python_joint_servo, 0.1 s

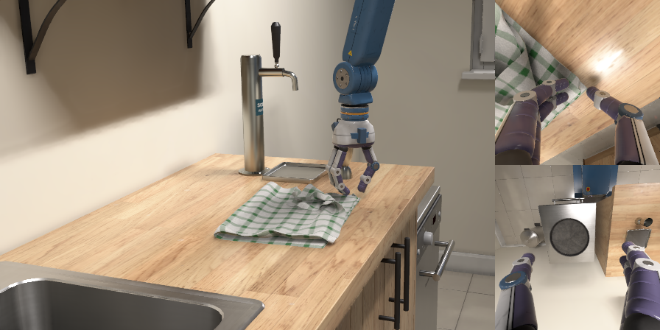R joints 165 1 84 -1 -79 -90, 532 -233 1334, 0 0 -100, 0 100 0, 126, tips 0 -75 146, 12 74 147, -12 74 147. L joints 131 21 114 -51 -18 76, 468 309 939, 2 2 -100, -72 -69 -3, 26, tips 0 22 145, 12 -20 146, -12 -21 147. Torso joints 838. Camera 76 1709 1340, 40 -88 -23, -91 -41 -4
right.servo_j([2.871, 0.022, 1.473, -0.022, -1.382, -1.576])
right.gripper.move(0.126)
right.move_thumb(0.000, -0.075, 0.146)
right.move_index(0.012, 0.074, 0.147)
right.move_middle(-0.012, 0.074, 0.147)
left.servo_j([2.281, 0.372, 1.996, -0.888, -0.320, 1.332])
left.gripper.move(0.026)
left.move_thumb(0.000, 0.022, 0.145)
left.move_index(0.012, -0.020, 0.146)
left.move_middle(-0.012, -0.021, 0.147)
torso.move(0.838)

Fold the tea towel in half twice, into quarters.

right.servo_j([2.870, 0.021, 1.472, -0.021, -1.382, -1.576])
left.servo_j([2.257, 0.368, 1.986, -0.902, -0.302, 1.347])
left.move_index(0.012, -0.021, 0.146)
left.move_middle(-0.012, -0.021, 0.146)
